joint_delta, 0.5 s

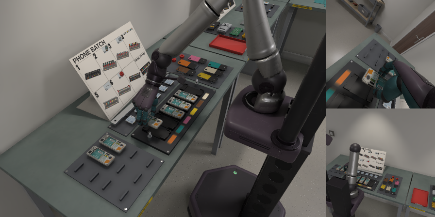R joints -5 28 21 112 45 34 -104, 408 267 75, 2 0 -100, 0 100 0, 40, tips 15 19 124, 24 74 125, 7 74 125, -10 43 56, -22 42 51. Torso joints 680. Camera 5 819 737, 39 -64 -67, -85 -52 0

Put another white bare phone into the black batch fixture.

R620468506591531523363485t502519496i499489498m500490498r500499500l500500500
